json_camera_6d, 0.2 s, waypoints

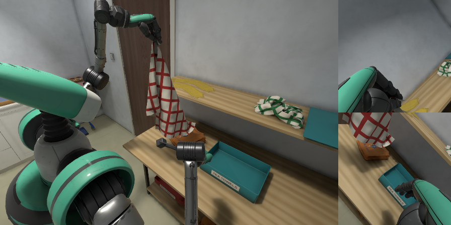R 93 219 580, 1 87 50, 46 -45 77, 96, tips 15 -12 123, 21 106 124, 4 106 125, -13 107 122, -28 104 102. L -44 -298 632, 52 57 63, -72 69 -3, 0, tips 13 -41 125, 22 -48 125, 2 -46 125, -13 -47 122, -28 -48 109. Base. Camera 786, -1 -86 -51
{"right": {"position": [0.093, 0.219, 0.580], "rotation": [-0.888, -0.223, 0.403, 0.460, -0.449, 0.766], "gripper": 0.096, "thumb": [0.015, -0.012, 0.123], "index": [0.021, 0.106, 0.124], "middle": [0.004, 0.106, 0.125], "ring": [-0.013, 0.107, 0.122], "little": [-0.028, 0.104, 0.102]}, "left": {"position": [-0.044, -0.298, 0.632], "rotation": [0.452, 0.446, -0.772, -0.725, 0.688, -0.028], "gripper": 0.000, "thumb": [0.013, -0.041, 0.125], "index": [0.022, -0.048, 0.125], "middle": [0.002, -0.046, 0.125], "ring": [-0.013, -0.047, 0.122], "little": [-0.028, -0.048, 0.109]}, "base": [0.000, 0.000, 0.000]}

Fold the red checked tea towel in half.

{"right": {"position": [0.095, 0.220, 0.579], "rotation": [-0.884, -0.231, 0.406, 0.467, -0.453, 0.760], "gripper": 0.096, "thumb": [0.015, -0.012, 0.123], "index": [0.021, 0.106, 0.124], "middle": [0.004, 0.106, 0.125], "ring": [-0.013, 0.107, 0.122], "little": [-0.028, 0.104, 0.102]}, "left": {"position": [-0.042, -0.298, 0.631], "rotation": [0.453, 0.449, -0.770, -0.729, 0.684, -0.030], "gripper": 0.001, "thumb": [0.019, -0.074, 0.108], "index": [0.019, -0.031, 0.117], "middle": [0.005, -0.038, 0.121], "ring": [-0.013, -0.047, 0.121], "little": [-0.028, -0.048, 0.109]}, "base": [-0.048, 0.081, -0.001]}
